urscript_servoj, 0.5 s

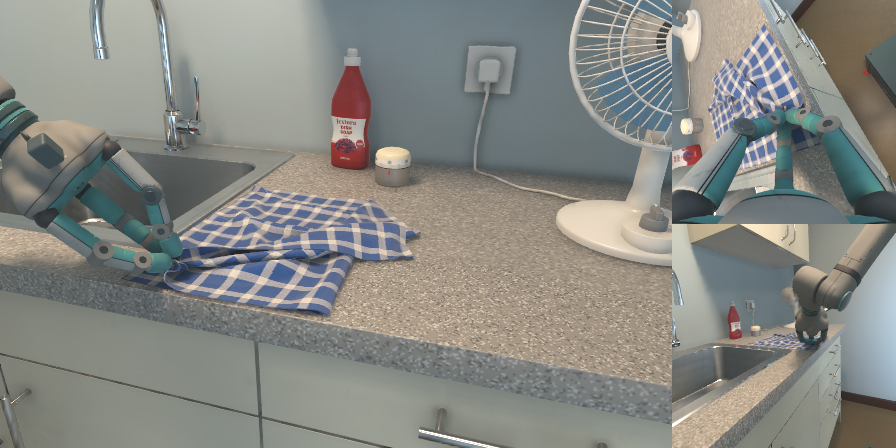R joints -36 -7 31 117 -49 65 -44, 461 24 948, 25 -67 -70, -27 64 -72, 0, tips 0 -7 181, 11 7 181, -7 4 180. Camera 11 -316 1202, 88 26 -39, 29 -96 1
servoj([-0.6258, -0.1242, 0.5446, 2.0335, -0.8625, 1.1397, -0.7699])
rq_move(255)
set_thumb([0.000, -0.007, 0.181])
set_index([0.011, 0.007, 0.181])
set_middle([-0.007, 0.004, 0.180])

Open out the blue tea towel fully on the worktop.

servoj([-0.6931, -0.0288, 0.5924, 1.9900, -0.9624, 1.2464, -0.6162])
rq_move(253)
set_thumb([0.000, 0.009, 0.172])
set_index([-0.009, -0.005, 0.168])
set_middle([0.011, -0.007, 0.167])
